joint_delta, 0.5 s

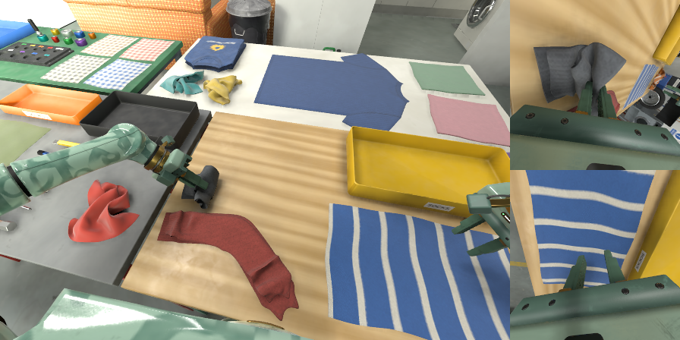R joints 73 82 -79 124 111 -99 -35, 353 -375 982, 0 0 -100, 95 31 0, 33. L joints 45 57 -61 92 127 -68 33, 441 222 891, 1 -70 -71, 1 -71 70, 11. Torso joints 376. Base. Head 10 52. Camera 127 13 1406, 61 11 -79, 17 -99 0

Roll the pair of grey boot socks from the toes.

L490501507480518493471495 B500500500
